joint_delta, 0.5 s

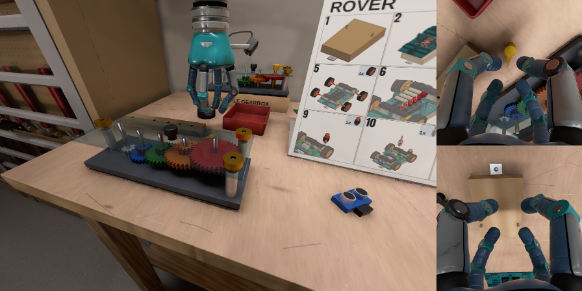R joints 53 98 -52 91 101 -87 -42, 406 -562 140, 0 0 -100, 62 78 0, 37, tips 0 -25 123, 26 0 123, 0 25 123, -25 0 123. L joints 81 55 -74 108 -90 85 -12, 438 191 85, 0 0 -100, 14 -99 0, 27, tips 0 20 123, 20 0 123, 0 -20 123, -20 0 123. Torso joints 403. Base. Head 26 33. Camera 157 39 195, 75 37 -55, 44 -90 0

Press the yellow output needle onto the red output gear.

R500500500500500500500499t500500500i500500500m500500500r500500500 L471481481489463475504501t500500500i500500500m500500500r499500501 B500500500
